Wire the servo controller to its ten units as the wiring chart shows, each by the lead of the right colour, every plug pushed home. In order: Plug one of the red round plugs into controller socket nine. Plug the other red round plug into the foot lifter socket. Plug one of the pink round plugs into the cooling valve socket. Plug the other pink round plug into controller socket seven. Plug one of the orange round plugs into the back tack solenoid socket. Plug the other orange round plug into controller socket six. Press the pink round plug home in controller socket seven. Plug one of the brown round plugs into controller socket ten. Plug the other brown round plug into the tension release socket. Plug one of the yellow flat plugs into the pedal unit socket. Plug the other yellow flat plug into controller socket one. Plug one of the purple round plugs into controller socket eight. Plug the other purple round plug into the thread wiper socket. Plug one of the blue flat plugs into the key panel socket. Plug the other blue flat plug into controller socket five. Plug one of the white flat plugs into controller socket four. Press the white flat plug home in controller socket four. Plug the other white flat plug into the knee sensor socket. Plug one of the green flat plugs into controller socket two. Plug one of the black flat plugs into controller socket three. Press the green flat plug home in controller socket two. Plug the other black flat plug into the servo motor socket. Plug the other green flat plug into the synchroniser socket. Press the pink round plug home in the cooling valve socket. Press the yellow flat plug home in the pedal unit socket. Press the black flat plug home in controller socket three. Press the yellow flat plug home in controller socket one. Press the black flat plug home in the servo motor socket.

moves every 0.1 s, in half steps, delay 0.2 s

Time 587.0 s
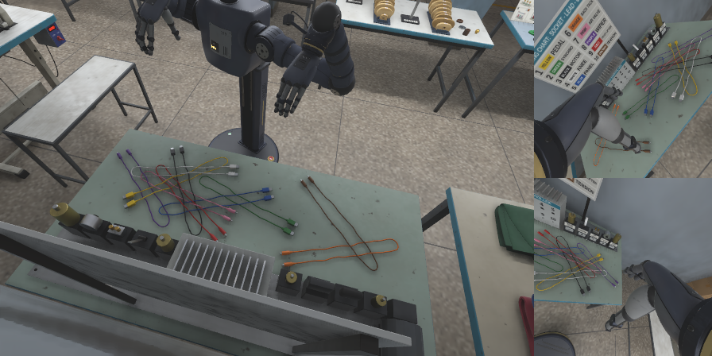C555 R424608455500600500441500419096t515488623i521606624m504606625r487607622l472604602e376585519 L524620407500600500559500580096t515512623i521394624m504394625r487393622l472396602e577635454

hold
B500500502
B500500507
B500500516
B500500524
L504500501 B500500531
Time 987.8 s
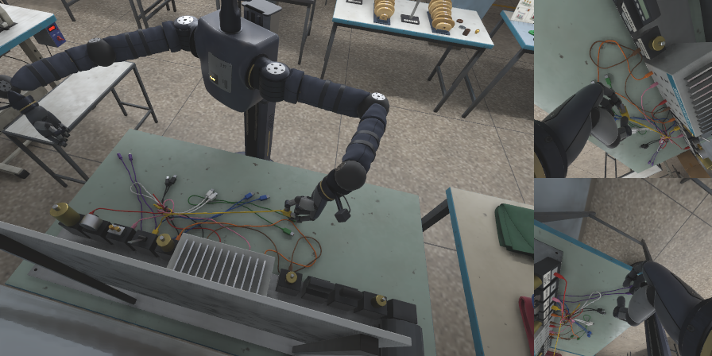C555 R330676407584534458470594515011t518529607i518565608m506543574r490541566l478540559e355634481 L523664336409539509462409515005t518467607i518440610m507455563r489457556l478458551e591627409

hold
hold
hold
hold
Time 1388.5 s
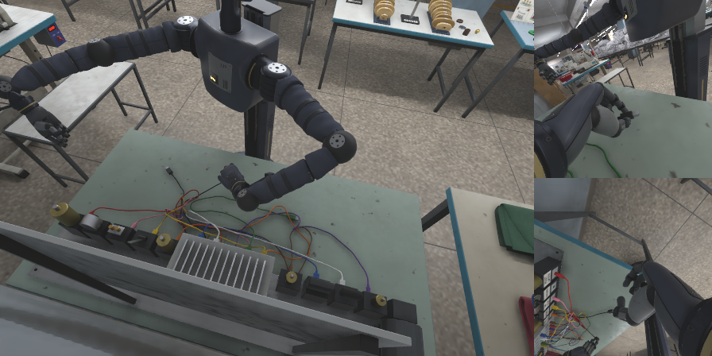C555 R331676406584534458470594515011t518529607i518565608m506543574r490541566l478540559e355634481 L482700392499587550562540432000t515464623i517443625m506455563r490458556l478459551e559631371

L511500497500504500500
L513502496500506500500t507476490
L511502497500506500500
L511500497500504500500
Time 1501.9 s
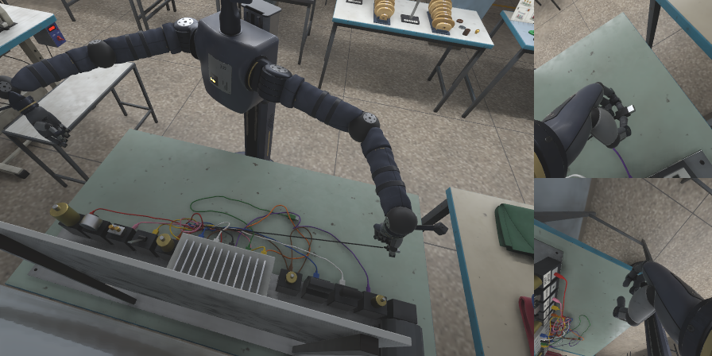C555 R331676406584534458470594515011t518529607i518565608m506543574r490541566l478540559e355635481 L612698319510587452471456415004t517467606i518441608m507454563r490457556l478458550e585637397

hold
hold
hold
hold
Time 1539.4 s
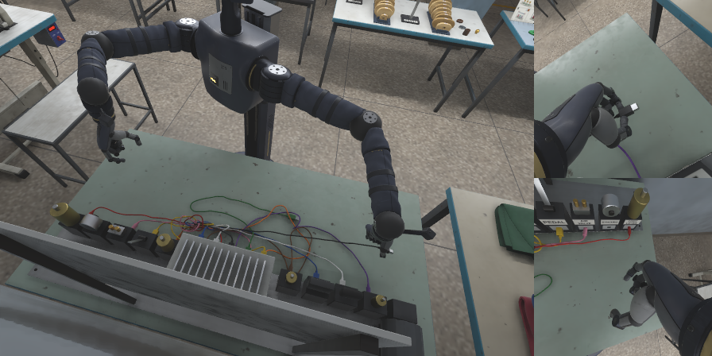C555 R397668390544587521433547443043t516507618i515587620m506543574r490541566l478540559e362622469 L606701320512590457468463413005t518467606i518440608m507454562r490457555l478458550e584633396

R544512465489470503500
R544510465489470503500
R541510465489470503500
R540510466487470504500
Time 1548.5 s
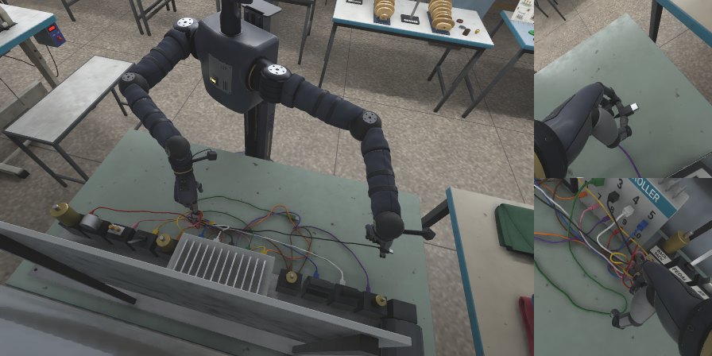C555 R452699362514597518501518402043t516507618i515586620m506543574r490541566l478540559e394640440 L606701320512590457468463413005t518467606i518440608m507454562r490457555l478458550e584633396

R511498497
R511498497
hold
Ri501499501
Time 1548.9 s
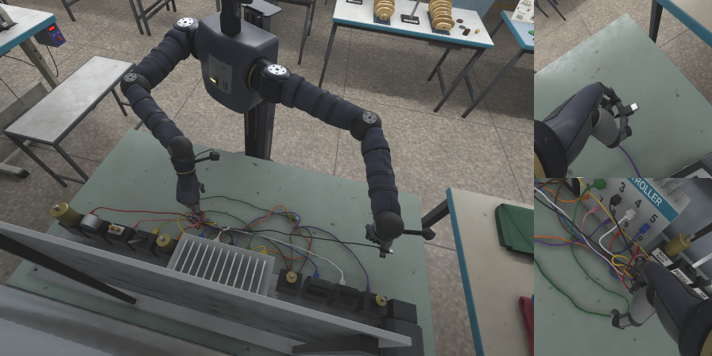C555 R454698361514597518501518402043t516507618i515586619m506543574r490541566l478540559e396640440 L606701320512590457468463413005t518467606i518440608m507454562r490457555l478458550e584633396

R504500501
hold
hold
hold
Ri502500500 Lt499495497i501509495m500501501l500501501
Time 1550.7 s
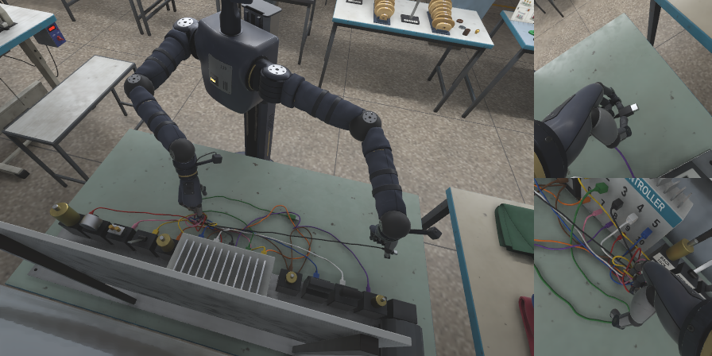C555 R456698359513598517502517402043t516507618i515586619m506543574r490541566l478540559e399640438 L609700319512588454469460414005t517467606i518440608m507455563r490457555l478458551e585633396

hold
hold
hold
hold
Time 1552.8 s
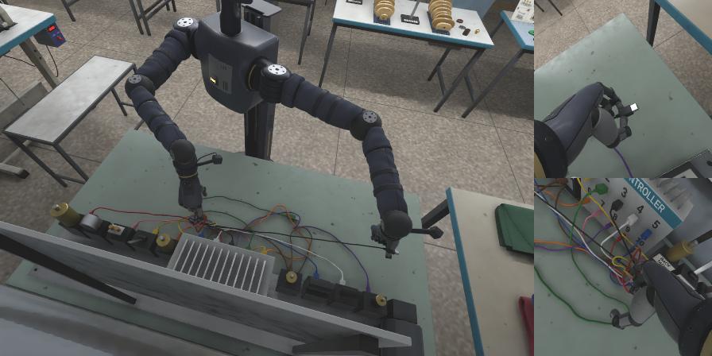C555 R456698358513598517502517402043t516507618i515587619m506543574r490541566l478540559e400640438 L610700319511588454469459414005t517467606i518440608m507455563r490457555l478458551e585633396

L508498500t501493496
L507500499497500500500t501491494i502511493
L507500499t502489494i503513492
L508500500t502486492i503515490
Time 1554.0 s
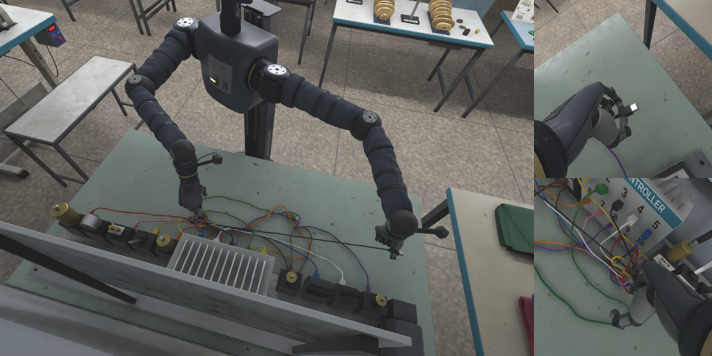C555 R456698358513598517502517402043t516507618i515586620m506543574r490541566l478540559e400640438 L613699318509587452468456416005t517467606i519440608m507455563r490457555l478458551e585634396

Ri501500499 L511500500
L510500501497500500500
L510500501
L511500500
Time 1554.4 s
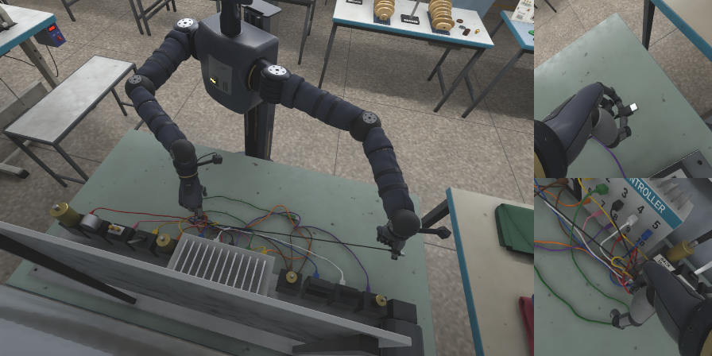C555 R456698358513598517502517402043t516507618i515586619m506543574r490541566l478540559e400640438 L614699318509587451468456416005t517467606i519440608m507455563r490457555l478458551e585634396

L510502499
L510502499
L511502500499500501500
L513500501
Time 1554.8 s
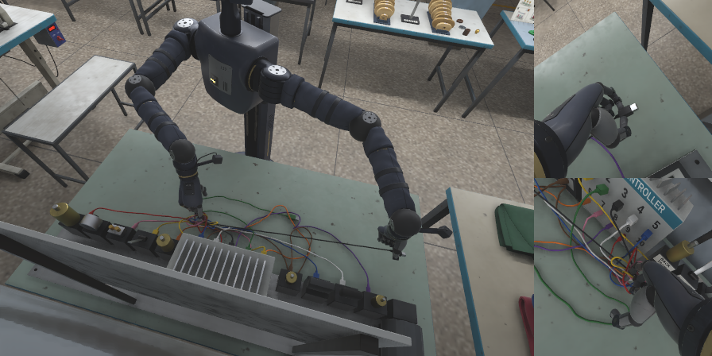C555 R456698358513598517502517402043t516507618i515587619m506543574r490541566l478540559e400640438 L615699317509586450468455417005t517467606i519440608m507455563r490457555l478458551e584634396

L513500501
Ri500499501 L511500500t504482489
L511500500497502500500
L501500501500500500500
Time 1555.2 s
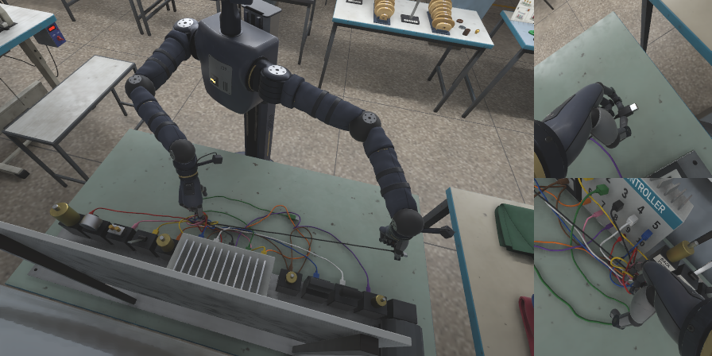C555 R456698358513598517502517402043t516507618i516587619m506543574r490541566l478540559e400640438 L616699317508586450469454417005t517467606i519440608m507455563r490457555l478458551e584634396

Ri500498500
L501500501500500500500
hold
hold
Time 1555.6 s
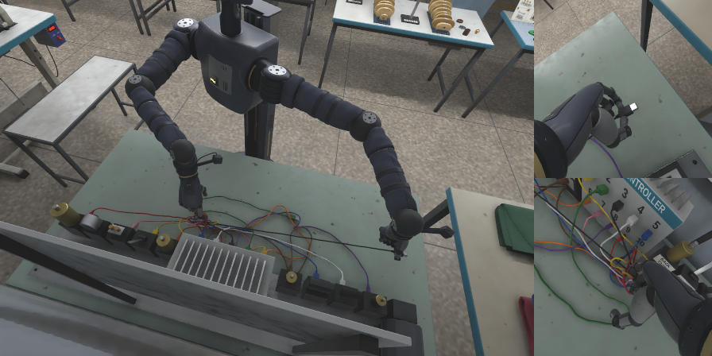C555 R456698358513598517502517402043t516507618i515586620m506543574r490541566l478540559e400640438 L616699317508586449468454417005t518467606i519440608m507455563r490457555l478458551e585634396

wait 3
R500496500 L504500504
R499494499500500500500
R497492497
R497492497 L504500501
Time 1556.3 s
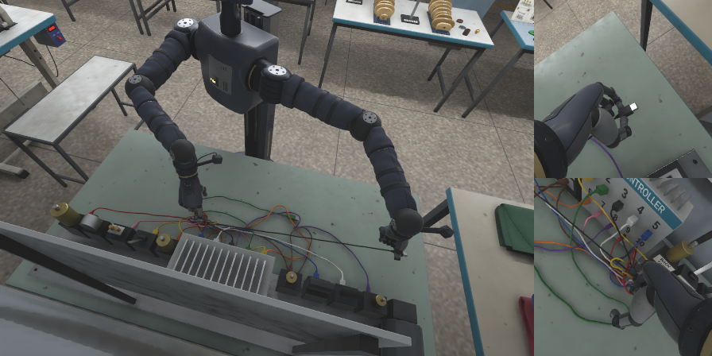C555 R456698358513598517502517402043t516507618i515586620m506543574r490541566l478540559e400640438 L616699317508586449468454417005t518467606i519440608m507455563r490457555l478458551e585634396

R497490497
R496490496500502500500
R496490496
R496490496i500500499
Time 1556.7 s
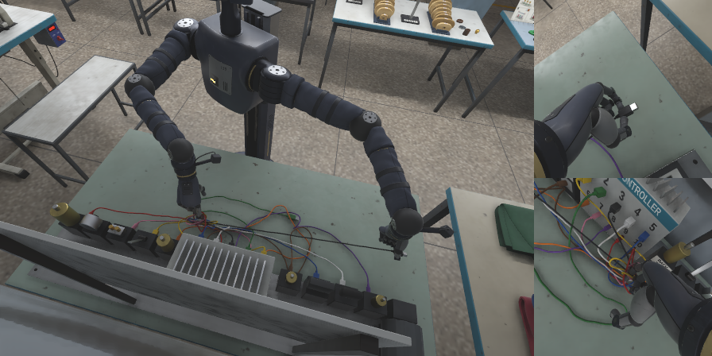C555 R455696357513598518502517402043t516507618i515586620m506543574r490541566l478540559e400639438 L616699317508586449468454417005t518467606i519440608m507455563r490457555l478458551e585634396

R497488497
R497488497
R497490497
R496490499
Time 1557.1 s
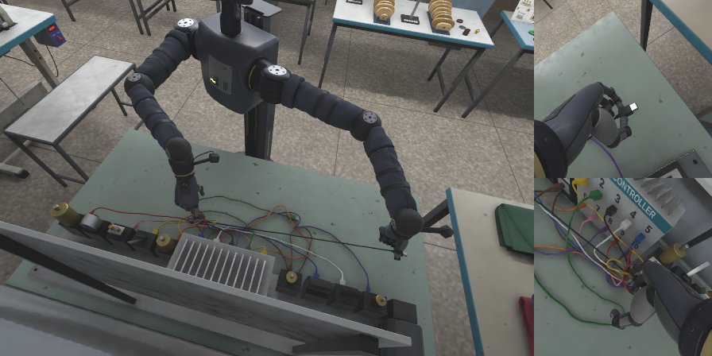C555 R454694356513598518501517402043t516507618i515586619m506543574r490541566l478540559e400638438 L616699317508586449468454417005t518467606i519440608m507455563r490457555l478458551e585634396

R496488499
R496488499
R494488497i500500501
R494488497
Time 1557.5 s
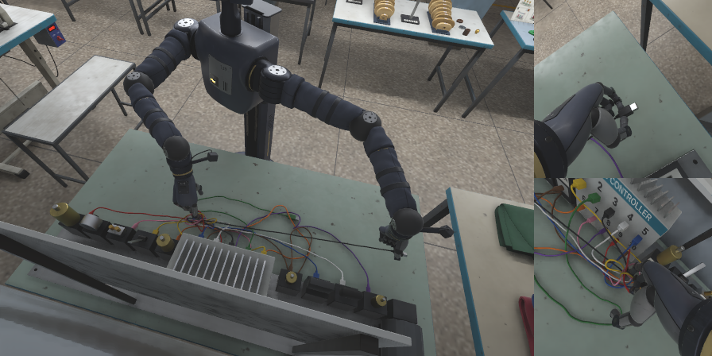C555 R453692356513598518501518402043t516507618i515586619m506543574r490541566l478540559e400637438 L616699317508586449468454417005t518467606i519440608m507455563r490457555l478458551e585634396

R494488500
R493490501
R493488501i499499500
R493488501
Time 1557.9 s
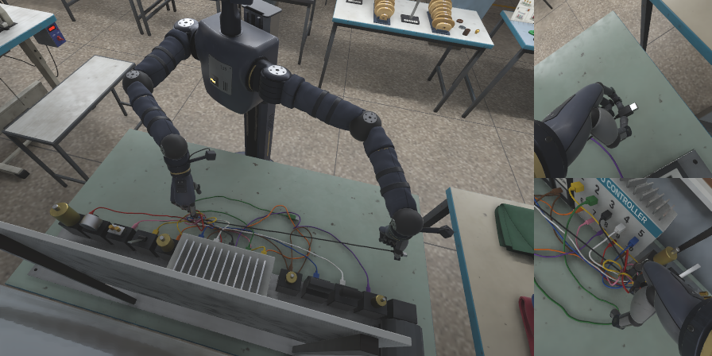C555 R452689355513598518501518402043t516507618i515587620m506543574r490541566l478540559e399636438 L616699317508586449468454417005t518467606i519440608m507455563r490457555l478458551e585634396

R494488503
R493488501
R492488500i500498499
R492488500 Lt504482488i503518489
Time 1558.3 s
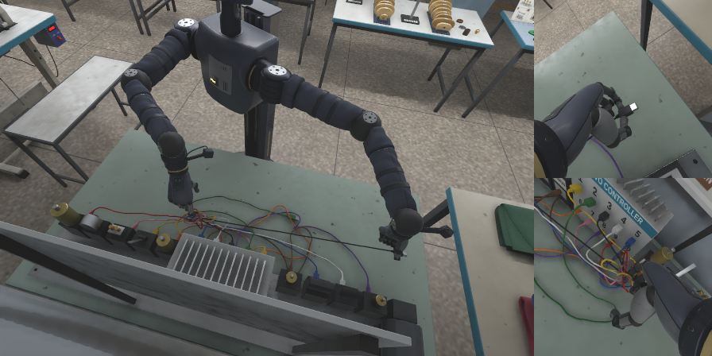C555 R451687356513598518501518402043t516507618i515587620m506543574r490541566l478540559e398635438 L616699317508586449468454417005t518467606i519440608m507455563r490457555l478458551e585634396

R492490500
R490490501
R489492503
R490492504
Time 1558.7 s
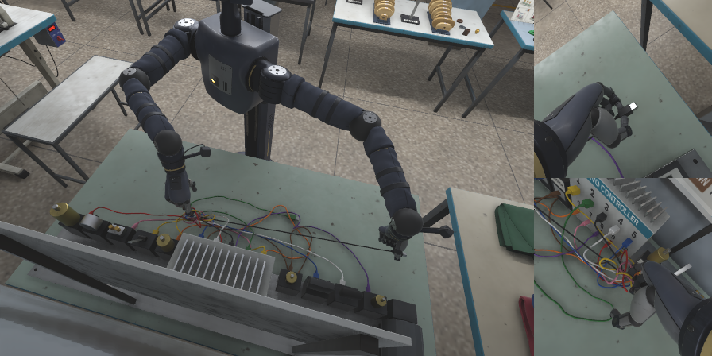C555 R449686356513598518502518402043t516507618i515587619m506543574r490541566l478540559e397634439 L615699317508586449468454417005t519467606i518440608m507455563r490457555l478458551e585634396

R490492504
R487492504i499497500
R486492503
R503500500500500500500 L501500501500500500500
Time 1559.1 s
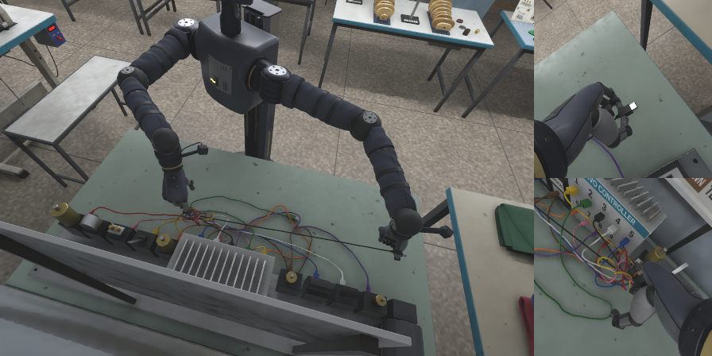C555 R447684356513597518502518402044t516507618i516587619m506543574r490541566l478540559e395633439 L615699317508586449468454417005t519467606i518440608m507455563r490457555l478458551e585634396

hold
L504500501
hold
Ri499497499
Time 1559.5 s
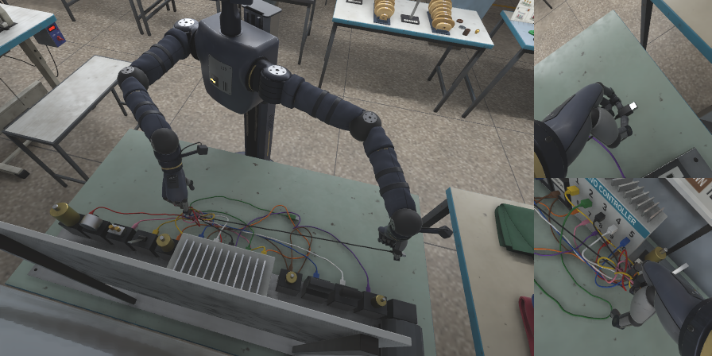C555 R448685356513597518502518402043t516507618i515586619m506543574r490541566l478540559e396634439 L615700317508586449468454417005t519467606i518440608m507455563r490457555l478458551e585634396

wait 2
R501500501
Ri499498500
R504502501
R507502501
R510502501497502500500
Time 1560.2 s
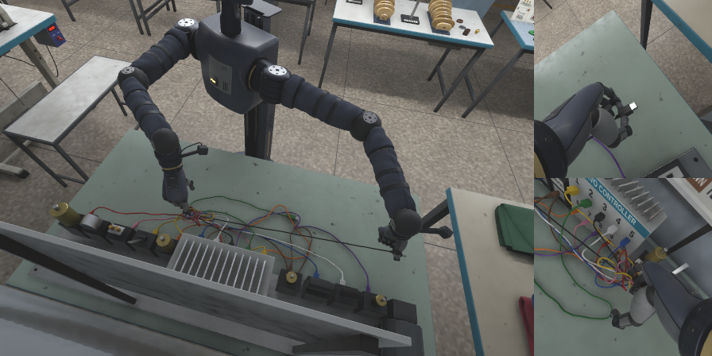C555 R448685356513597518502518402043t516507618i515586619m506543574r490541566l478540559e396634439 L615699317508586449468454417005t519467606i518440608m507455563r490457555l478458551e585634396

R511500500i500498500
R511500500500502500500
R511502500i500499500
R511502500i501499500
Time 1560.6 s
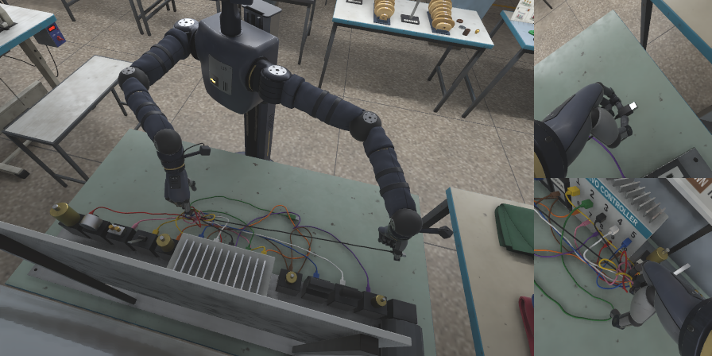C555 R449686356514598517501517401042t516507618i514585619m506543574r490541566l478540559e397634438 L615699317508586449468454417005t519467606i518440608m507455563r490457555l478458551e585634396

R511502500
R511502500
R511504500i501500500
R513504499
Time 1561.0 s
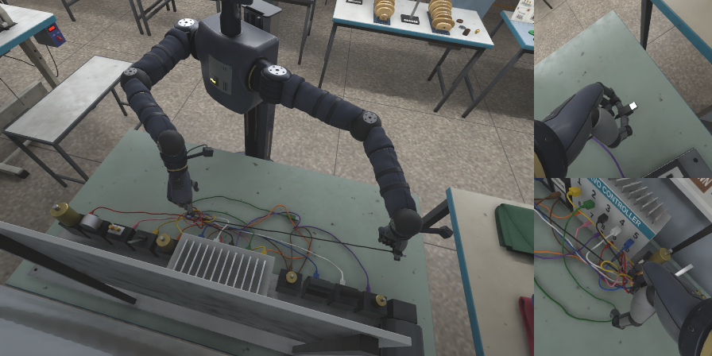C555 R451686356514597518501518402042t516507618i514585619m506543574r490541566l478540559e399634438 L615699317508586449468454417005t519467606i518440608m507455563r490457555l478458551e585634396

R513504499
R513504499
R513504499 Lt501487492i503514492m500499499l501499500
R511502500 Lt500491494i502510494m500499498l500499499
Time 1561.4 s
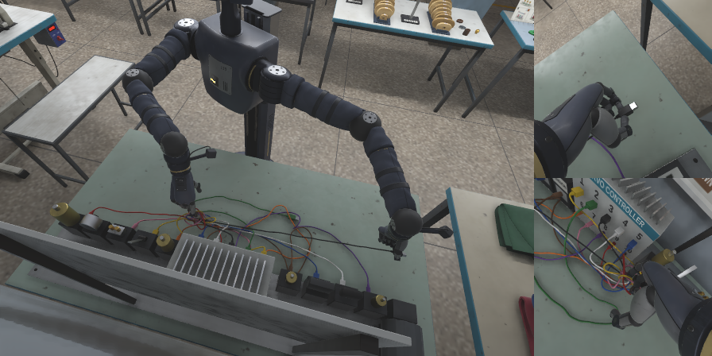C555 R453688355514597518500518402043t516507618i514586619m506543574r490541566l478540559e401635437 L615699317508586449468454417005t519467606i518440608m507455563r490457555l478458551e585634396

R510502501 Lt500494496i501508496m500500499
R510500501i502500500
R510500501 Lt500494496l501500500
hold
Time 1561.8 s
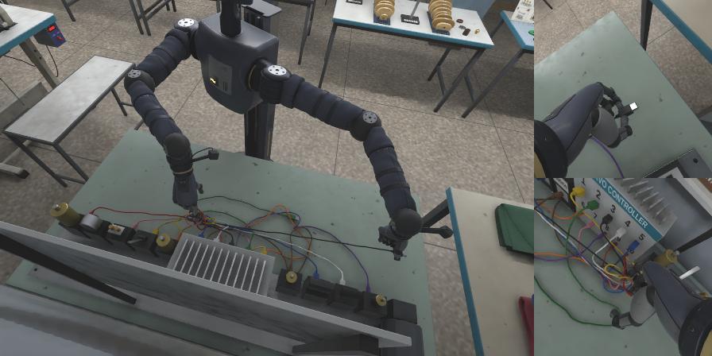C555 R455689355514598518500518402043t516507618i514586619m506543574r490541566l478540559e402635437 L615699317508586449468454417005t519467606i518440608m507455562r490457555l477458550e585634396

hold
Ri502499501
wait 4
Ri501499499
hold
hold
R504498501
L504500501
R506500500
L506500500
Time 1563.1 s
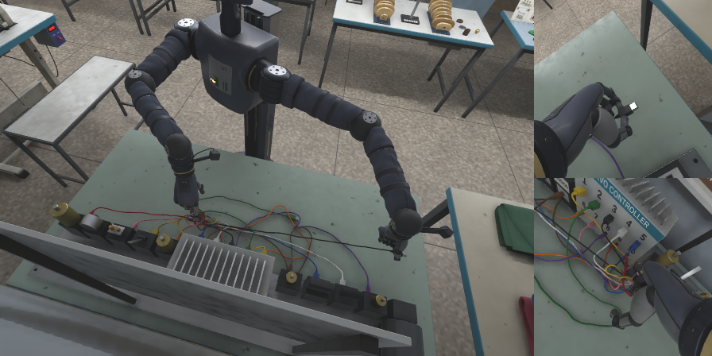C555 R455689355514598518500518402043t516507618i515586619m506543574r490541566l478540559e402635437 L615699317508586449468454417005t519467606i518440608m507455562r490457555l478458550e585634396

R507500501 L507498499
R507500501 L507498499499502501500
R508502500499498499500 L508500500
R508502500 L510502501t499492495i502510494m500500501l500501501
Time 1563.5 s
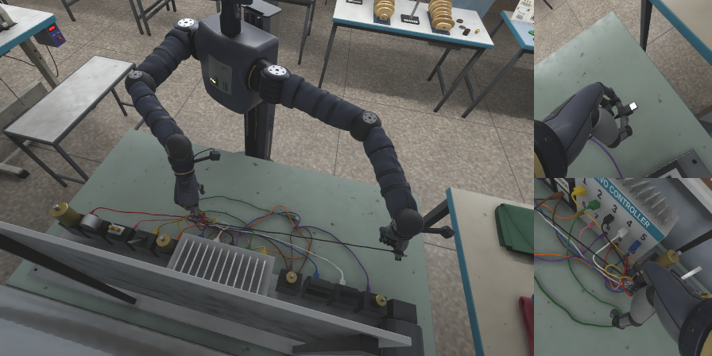C555 R456689355514598518500518402043t516507618i515586619m506543574r490541566l478540559e402636437 L616699317508586449468454417005t519467606i518440608m507455562r490457555l478458550e585634396

R507502501 L511502500t500490494i503512493
R507502501i501500500 L510502499497500500500t500487493i503514492
R508502500 L510502499t501486491i503516490
R510502501i500500501 L510500501t502484490i502517488
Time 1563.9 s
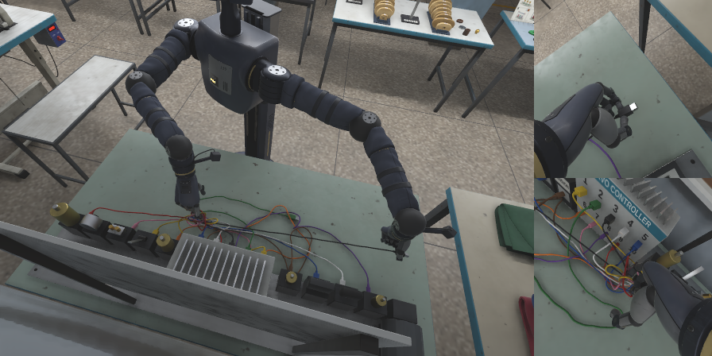C555 R456690355514598517500517402043t516507618i515586619m506543574r490541566l478540559e402636437 L618699316507585448468453418005t518467606i520440608m507455563r490456555l478458551e584634396

L511500500500502500500t503483490i503518488
R507502501i501499500 L510500499
R507502501 L510500499
R508500503 L510500499499500501500
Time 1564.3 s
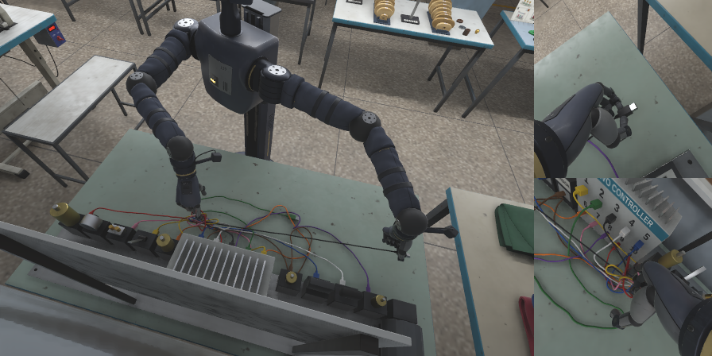C555 R457691355514598517500517402043t516507618i514587620m506543574r490541566l478540559e403637436 L619699316507585448467452418005t518467606i518440608m507455563r490456555l478458551e584634395

Ri501498500 L510500499
R507498501499496501500 L510500501
Ri502498500
L507500501
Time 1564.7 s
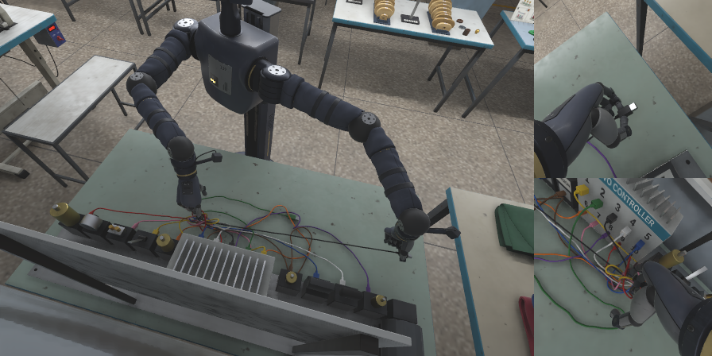C555 R457691355514598517501517402043t516507618i514587620m506543574r490541566l478540559e403637436 L620699316506585447467452419005t518467606i518440608m507455563r490456555l478458551e584634395

hold
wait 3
Ri501498499 L507500501
R507498501
L507500501
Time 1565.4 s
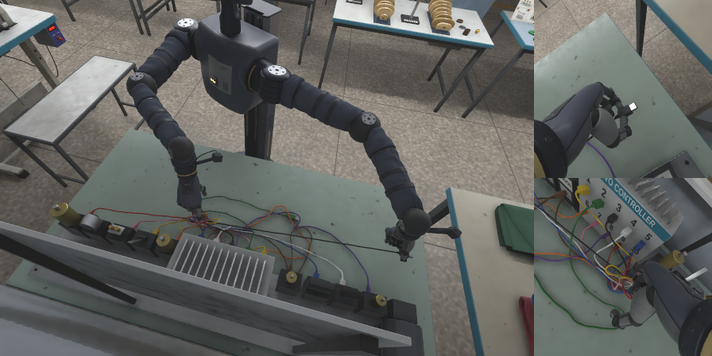C555 R457691355513598517501517401043t516507618i515586619m506543574r490541566l478540559e403637436 L620699316506585447467452419005t518467606i518440608m507455563r490456555l478458551e584634395

hold
R507498501 L507500501499502501500
Ri502498500 L508500500
R508498500i502498501 L508502500
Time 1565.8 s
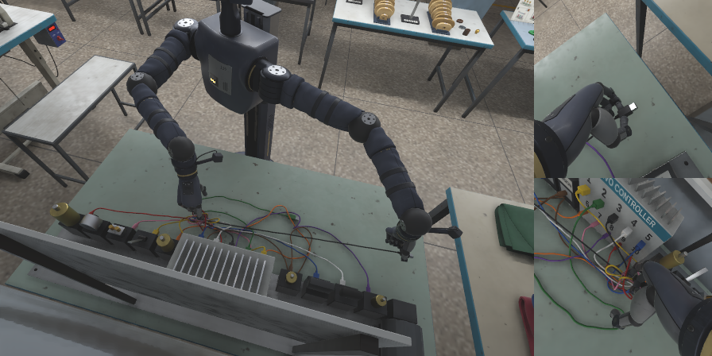C555 R457692355513598517501517401043t516507618i515586619m506543574r490541566l478540559e403637436 L621699316506585447467452419005t518467606i518440608m507455563r490456555l478458551e584634395

L508502500
R508500500
Ri501499500 L510500501
R508498503 L510502501497500500500
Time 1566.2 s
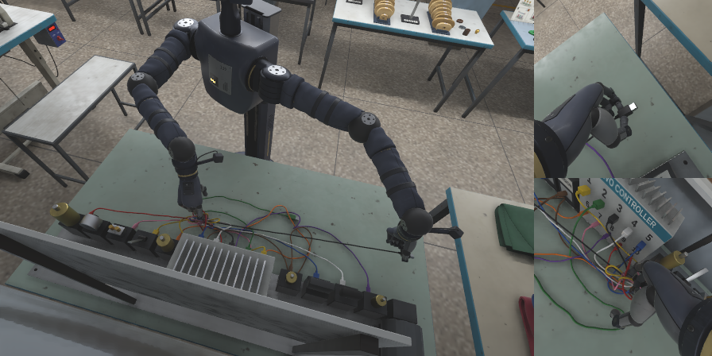C555 R458692354513598517501517401043t516507618i515586620m506543574r490541566l478540559e404637436 L622699315505584447467451419005t518467606i518440608m507455563r490456555l478458551e584634394

R508498503 L508502500
hold
R508498500 L508500500
R510500501 L510500501
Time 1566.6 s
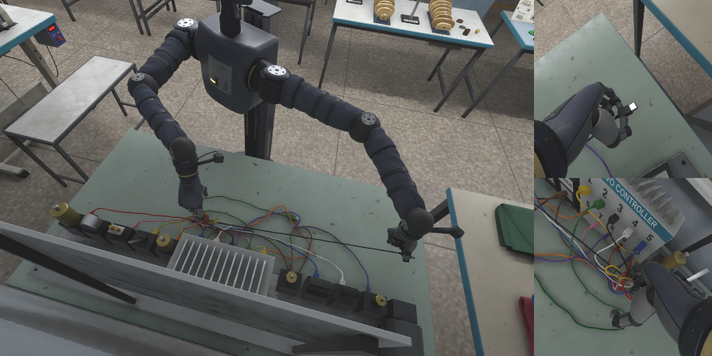C555 R458692354513598517501517401043t516507618i515586619m506543574r490541566l478540559e404637436 L622699315506584446467450420005t518467606i518440608m507455563r490456555l478458551e584634394

L511502503
R510500501 L511502503
L511500503
L510500501
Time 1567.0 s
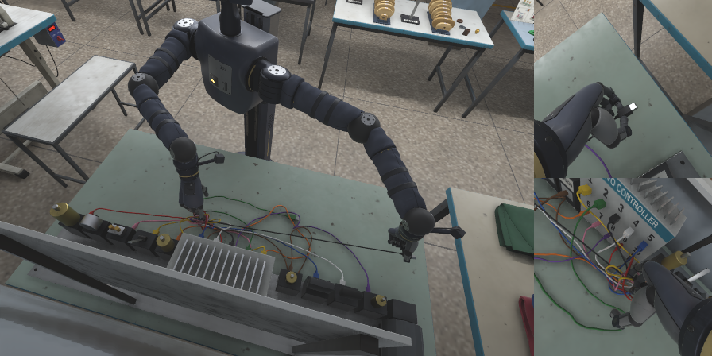C555 R458692354513598517501517401043t516507618i515586619m506543574r490541566l478540559e405637436 L623699315505584446467450420005t518467606i518440608m507455563r490456555l478458551e583634394

L510502501
R508498503 L508502503499500501500
R508500503
Ri502498500
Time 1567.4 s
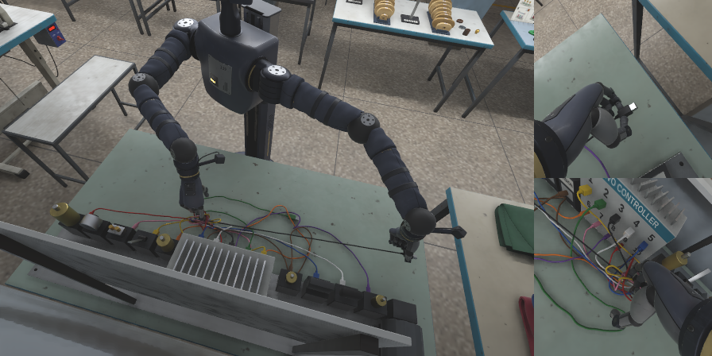C555 R459692354513598517501517401043t516507618i515586619m506543574r490541566l478540559e405637436 L624699315506584446467450420005t518467606i518440608m507455563r490456555l478458551e583634394

hold
R508498500
hold
R508498503500498497500
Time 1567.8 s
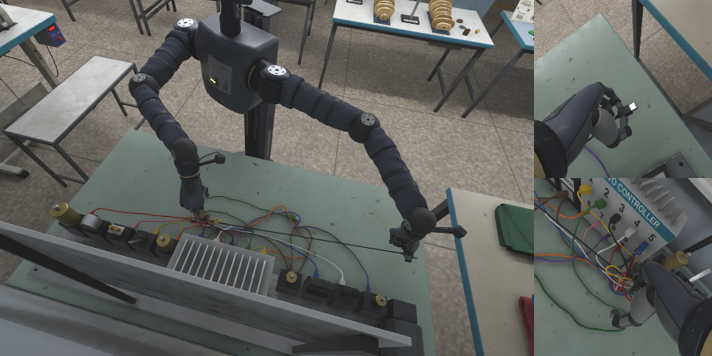C555 R459693354513598517501517401043t516507618i515586619m506543574r490541566l478540559e405637436 L624699315505583445467450420005t518467606i518440608m507455563r490456555l478458551e583634394

Lt501482489
R507498501500498500500
hold
hold
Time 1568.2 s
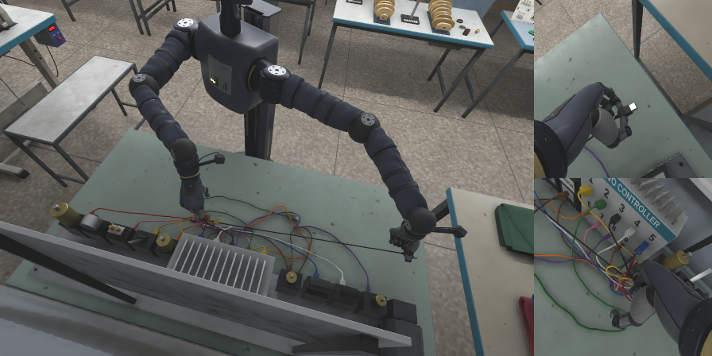C555 R459693354514597517501517402043t516507618i515586619m506543574r490541566l478540559e405638436 L624699315505583445467450420005t517467606i518439608m507455563r490456555l478458551e583634394

L506500500
R508496503 L506498500
L507498501
R510498501499496499500
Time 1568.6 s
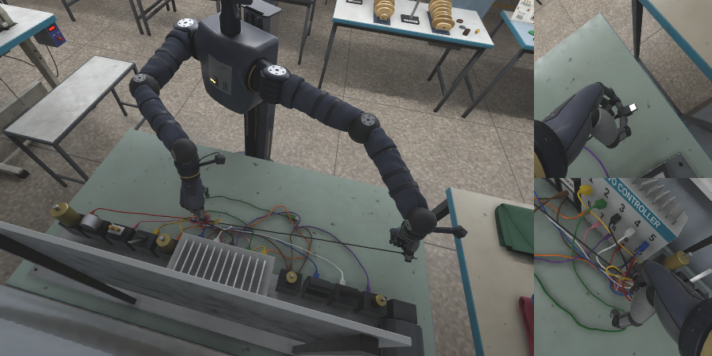C555 R459693354514597517501517402043t516507618i515586619m506543574r490541566l478540559e405637436 L624699315505583445467450420005t517467606i518439608m507455563r490456555l478458551e583634394

L508500503
R511498500 L510500501499498501500
R513498501500496500500
L508502500
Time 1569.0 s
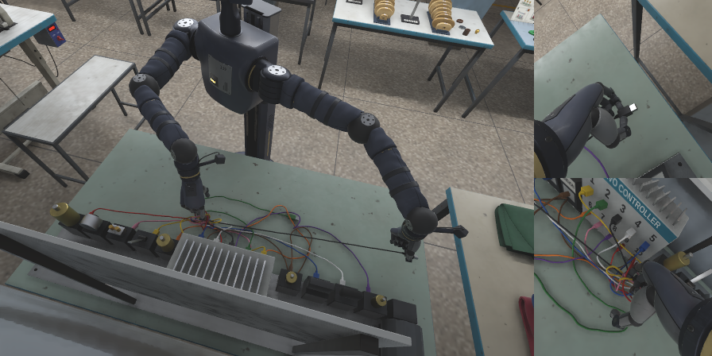C555 R460693354514597517502517402043t516507618i515586619m506543574r490541566l478540559e405638436 L625699315505583445467449420005t517467606i518439608m507455563r490456555l478458551e583634394

R511498503499496499500 L510502499
R513498501499496499500 L510500499497500500500
R514498503 L508500500
R514498503499494499500 L510500501
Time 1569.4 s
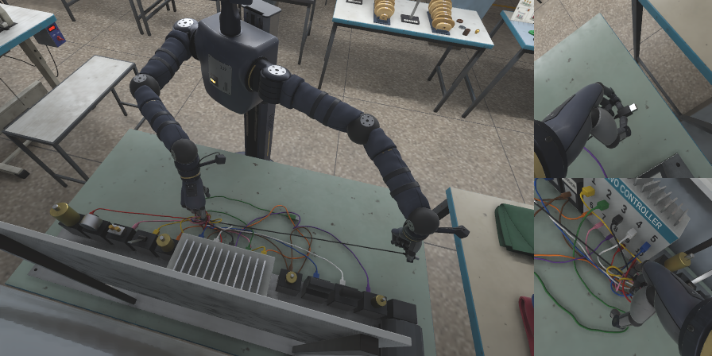C555 R460693354514597517503517402043t516507618i515586619m506543574r490541566l478540559e405638436 L625699314505583444468449421005t517467606i518439608m507455563r490456555l478458551e583634393

R516498502 L511500500
R516498502 L511502500499500501500
R516498502500496500500 L511502500
R517498503500494500500i503498500
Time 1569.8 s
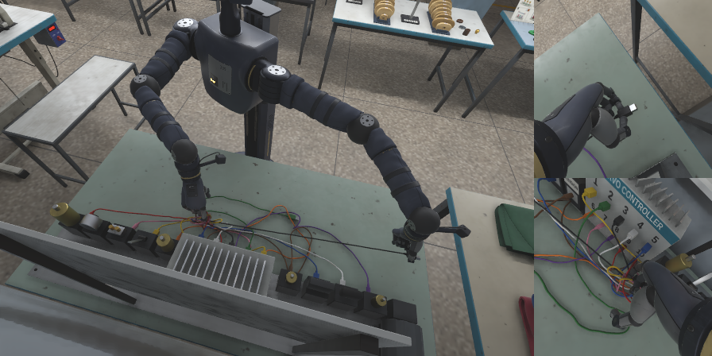C555 R461693354515597517504517402043t516507618i514586619m506543574r490541566l478540559e406638436 L626699314505582444468448421005t517467606i518439608m507455563r490456555l478458551e582634393

R517498503 L511502500
R516498502 L513502501
L513502501499500501500
Ri504498500
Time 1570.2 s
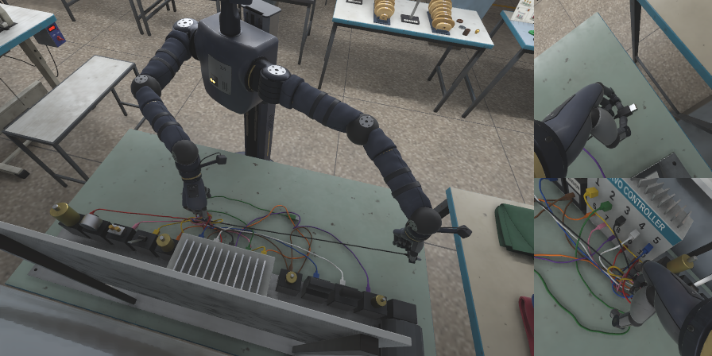C555 R461694354514597518505517402043t516507618i514586619m506543574r490541566l478540559e407638435 L627699314505582443468448421005t516467606i518439608m507455563r490456555l478458551e582634392

hold
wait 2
L511502503
Ri503499501 L510502501
R513498504500494497500 L507502501
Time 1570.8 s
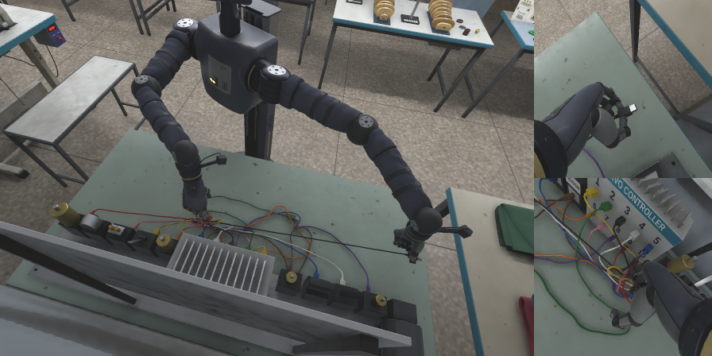C555 R461694354514597518505517402043t516507618i515586619m506543574r490541566l478540559e407638435 L627699314505582443468447421005t516467606i518439608m507455563r490456555l478458551e582634392

R510498504 L504502504501500499500
R508498503 L501502504
R506498503 L500504503503502500500
R504498501499496499500 L499504504504504499500
